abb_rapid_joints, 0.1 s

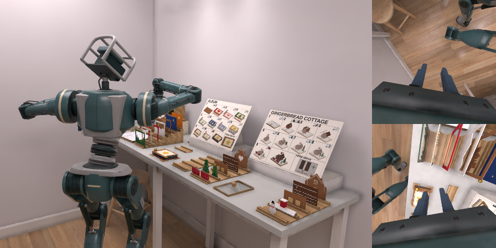R joints 105 48 -89 105 -77 99 -9, 440 -203 231, 1 0 -100, 92 -39 1, 28. L joints 59 69 -48 137 -87 106 -22, 304 260 152, -1 -1 -100, -100 -6 1, 36. Torso joints 352. Base. Camera -1504 -541 574, 98 8 -20, 8 -100 3
T_ROB_R: MoveAbsJ [105.4,47.5,-89.2,104.5,-77.1,98.9,-8.8], vmax, fine, tool0;
T_ROB_R: g_MoveTo 28.0;
T_ROB_L: MoveAbsJ [59.0,68.7,-48.0,137.1,-87.3,106.4,-22.0], vmax, fine, tool0;
T_ROB_L: g_MoveTo 35.8;
Set_torso [352.5];
Set_base [0.0,0.0,0.0];

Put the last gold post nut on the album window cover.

T_ROB_R: MoveAbsJ [105.6,50.5,-89.1,106.5,-77.0,99.4,-7.7], vmax, fine, tool0;
Set_base [-0.2,-0.8,1.7];
